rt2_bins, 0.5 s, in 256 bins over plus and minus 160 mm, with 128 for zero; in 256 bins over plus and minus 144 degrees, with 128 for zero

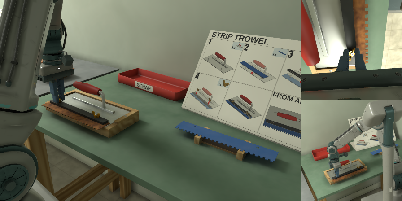R 359 311 59, 0 0 -100, -100 -8 0, 12. Base. Camera -32 -436 396, 69 60 -40, 66 -75 1

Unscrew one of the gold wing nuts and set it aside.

0 128 128 128 128 128 169 169 128 128 128
